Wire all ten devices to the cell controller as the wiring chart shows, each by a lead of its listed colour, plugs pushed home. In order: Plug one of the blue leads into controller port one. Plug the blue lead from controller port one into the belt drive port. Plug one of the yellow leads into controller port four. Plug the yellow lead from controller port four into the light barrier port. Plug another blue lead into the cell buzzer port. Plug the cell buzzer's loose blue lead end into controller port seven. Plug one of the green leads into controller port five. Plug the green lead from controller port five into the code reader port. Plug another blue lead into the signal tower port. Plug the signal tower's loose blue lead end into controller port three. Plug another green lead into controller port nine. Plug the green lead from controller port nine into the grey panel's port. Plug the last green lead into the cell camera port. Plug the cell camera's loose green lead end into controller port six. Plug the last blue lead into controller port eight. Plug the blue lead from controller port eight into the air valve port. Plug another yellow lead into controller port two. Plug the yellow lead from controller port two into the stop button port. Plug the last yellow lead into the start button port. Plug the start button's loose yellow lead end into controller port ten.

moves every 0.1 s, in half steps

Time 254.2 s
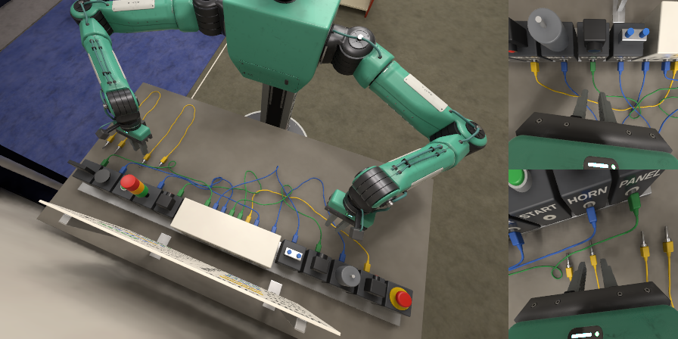C566 R395692352487597477411499546028e362631448 L558673281486597479415499553021e645640338

R502556501
R500548500
R500530500
R501516502
R499506502
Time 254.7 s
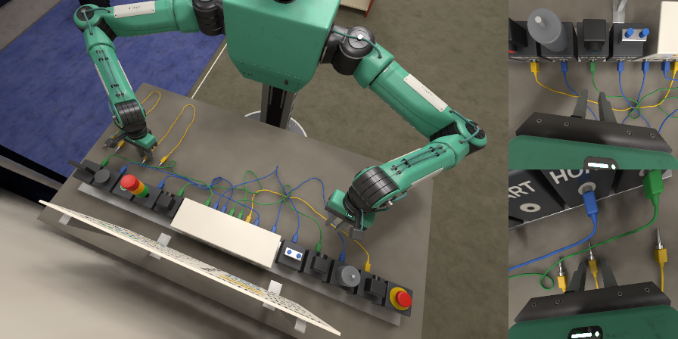C566 R395703352487597477411499546028e362635447 L558673281486597479415499553021e645640338

hold
hold
R501498502
R501498502500500500472
hold
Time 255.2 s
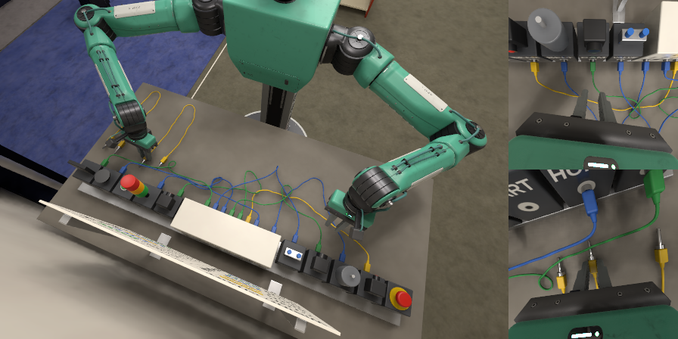C566 R395703352487597477411499546014e362635447 L558673281486597479415499553021e645640338

hold
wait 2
R504496507
R507494512498498499500
R512490522
R515482532e499490518
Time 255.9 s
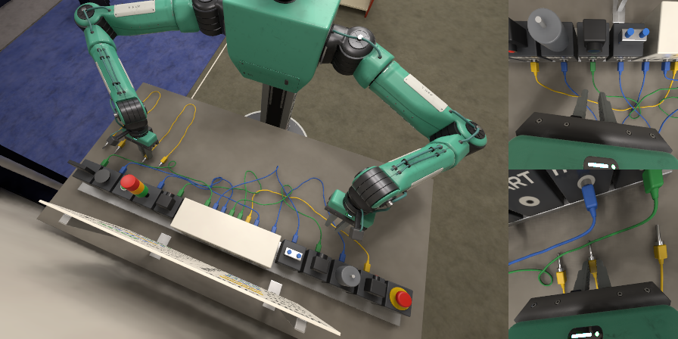C566 R396702354488596477411500545014e362635450 L558673281486597479415499553021e645640338

R515464532e499484518
R511446524e497478518
R511428512 Le497496497
R513420500e500478494
R531430487e502488467
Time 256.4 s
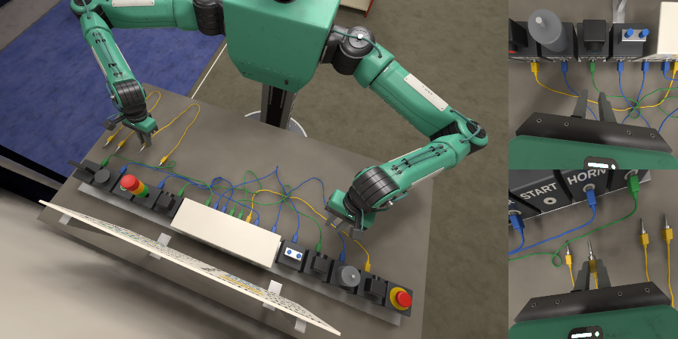C566 R400687359488596476411500545014e362629453 L558672281486597478415499553021e645639338

R553454477e506494441
R577474461502498501500e511492411
R594492453e516498394
R603500450500498500500e525502386
R605498451498496499500e532500389
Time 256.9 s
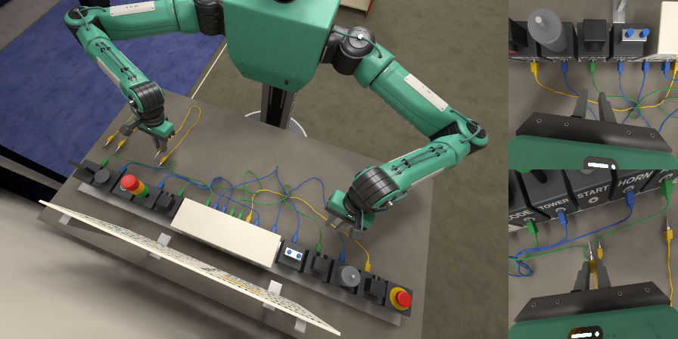C566 R421681348488597477410499544014e365627430 L558673281486597479415499553021e645639338

R607500451e542500385
R605500451e549502387
R605500451501498498500e556502392
R603500450500496500500e560500399
R603498450498496499500e570498402
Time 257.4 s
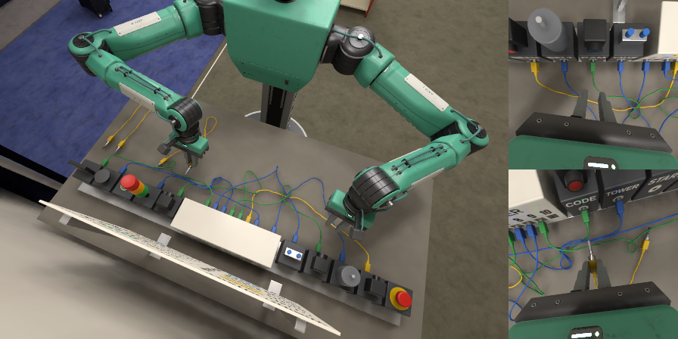C566 R449681334489597477409499542014e380627400 L558673281486597479415499553021e646639338

R603498450
R603498452498498499500
R603500452500496500500
R603498452
R603498450498498499500e592502432
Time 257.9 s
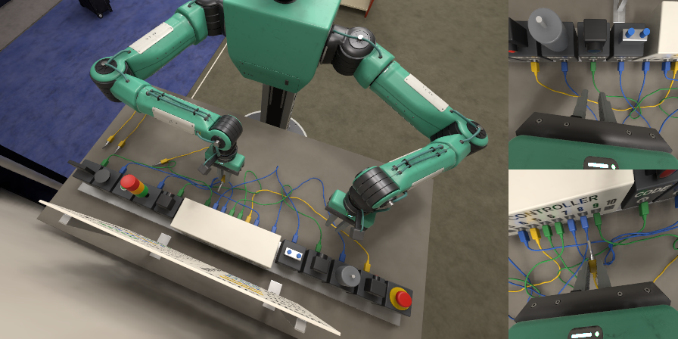C566 R477681319489597477408499540014e402628377 L558673281486597479415499553021e646639338

R603500450498496499500e594500439
R603500452e598498446
R603500452499498498500e603504450
R599500451e600504460
R582510452498498499500
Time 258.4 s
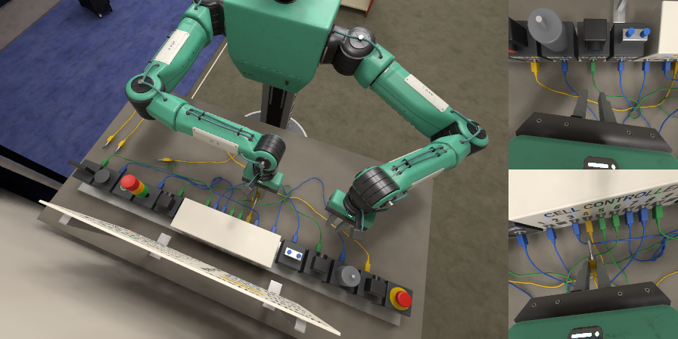C566 R506682305490597477408500538014e429628362 L558673281486597479415499553021e645639338

R558520453
R528534456498498499500
R504542461
R491536474
R491522487
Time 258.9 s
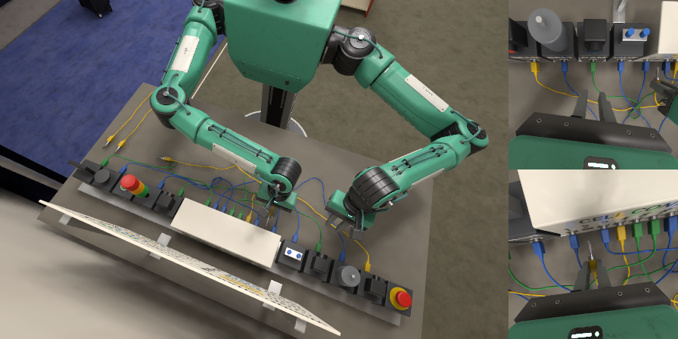C566 R513691294490597476407500537014e442633359 L558673281486597479415499553021e645639338

R495508494
hold
hold
hold
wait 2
R497498503
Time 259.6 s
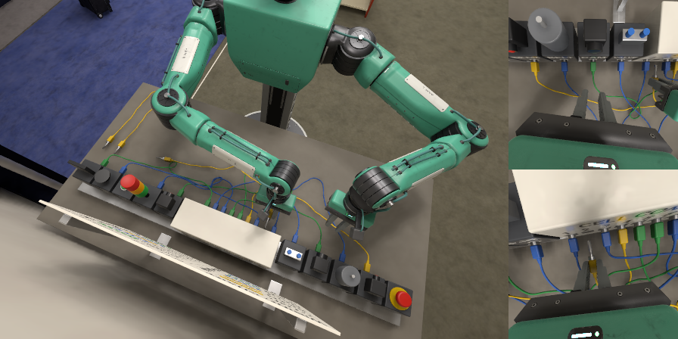C566 R513692293490597476407500537014e442634359 L558673281486597479415499553021e645639338

hold
R497498503
hold
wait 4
R498498499
R495498494
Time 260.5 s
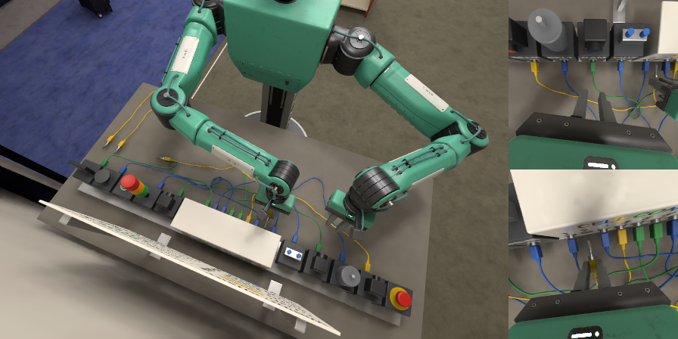C566 R512692293490597476407500537014e441634359 L558673281486597479415499553021e645639338

R495498490
R494498486
R493498483
R492498485
hold
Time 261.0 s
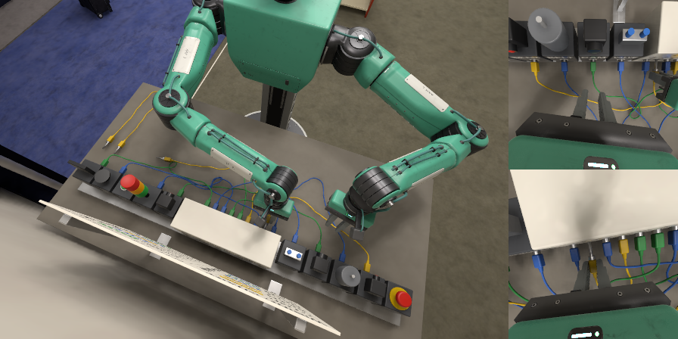C566 R511692289490597476407500537014e443634359 L558673281486597479415499553021e645639338

R496498499498500499500
hold
hold
R497496495500500500500
R493496488e511494497
